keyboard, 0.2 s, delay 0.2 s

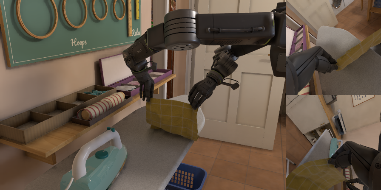R 199 326 876, -46 88 10, -51 -17 -84, 0, tips 15 37 105, 14 43 106, 4 41 106, -10 36 101, -23 39 91. L 23 323 961, 1 98 -22, -42 -19 -89, 0, tips 12 -36 105, 16 -45 106, 5 -41 107, -11 -38 102, -23 -40 92. Base. Camera 1366, 0 30 95, 100 0 0

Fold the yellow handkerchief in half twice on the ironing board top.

R> a7 f8 s12 k1 j1 L> a6 f8 s12 k1
